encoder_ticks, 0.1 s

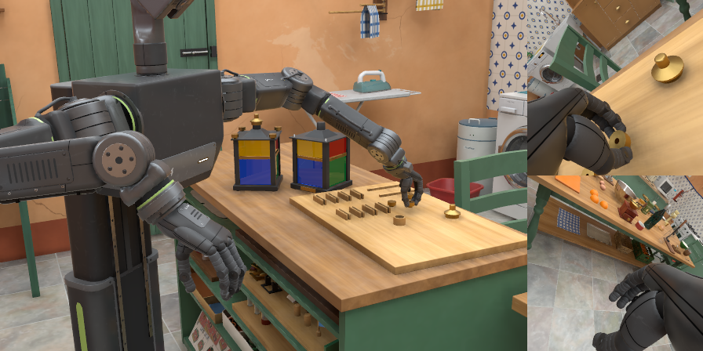R joints 111 96 -106 128 -97 59 -166, 416 -342 226, 0 0 -100, 94 34 0, 40, tips 13 13 104, 18 66 105, 3 66 106, -10 66 102, -23 68 92. L joints 88 90 -118 87 47 -50 89, 397 645 48, 0 0 -100, -41 -91 0, 16, tips 13 -24 104, 20 -52 105, 5 -55 105, -8 -34 48, -18 -35 44. Torso joints 786. Base. Camera 848 -928 572, -49 83 -26, 87 50 -3
3309,3144,844,3507,941,2721,161,40,13,13,104,18,66,105,3,66,106,-10,66,102,-23,68,92,3048,3074,704,3043,2582,1476,3063,16,13,-24,104,20,-52,105,5,-55,105,-8,-34,48,-18,-35,44,786,0,0,2048

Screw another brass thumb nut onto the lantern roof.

3309,3144,844,3507,941,2721,161,40,13,13,104,18,66,105,3,66,106,-10,67,102,-23,67,92,3070,3101,737,3071,2596,1434,3020,2,14,-38,100,19,-46,103,4,-47,102,-8,-34,48,-18,-35,43,786,0,0,2048
